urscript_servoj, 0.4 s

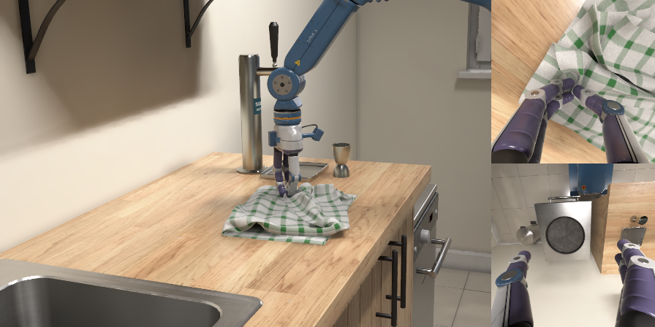R joints 165 1 84 -1 -79 -90, 532 -234 1334, 0 0 -100, 0 100 0, 126, tips 0 -75 146, 12 74 147, -12 74 147. L joints 117 20 79 -14 -36 -54, 591 362 932, 1 0 -100, -67 75 -1, 0, tips 0 8 146, 12 -6 147, -12 -5 147. Torso joints 838. Camera 76 1709 1340, 40 -88 -23, -91 -41 -4
servoj([2.8713, 0.0225, 1.4734, -0.0221, -1.3814, -1.5756]) # right
rq_move(0) # right
set_thumb([0.000, -0.075, 0.146]) # right
set_index([0.012, 0.074, 0.147]) # right
set_middle([-0.012, 0.074, 0.147]) # right
servoj([2.0443, 0.3424, 1.3862, -0.2476, -0.6256, -0.9510]) # left
rq_move(255) # left
set_thumb([0.000, 0.008, 0.146]) # left
set_index([0.012, -0.006, 0.147]) # left
set_middle([-0.012, -0.005, 0.147]) # left
set_torso([0.838])

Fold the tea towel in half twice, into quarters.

servoj([2.0674, 0.3501, 1.3618, -0.2617, -0.6738, -0.9275]) # left
set_thumb([0.000, -0.018, 0.132]) # left
set_index([0.012, 0.014, 0.137]) # left
set_middle([-0.012, 0.013, 0.138]) # left
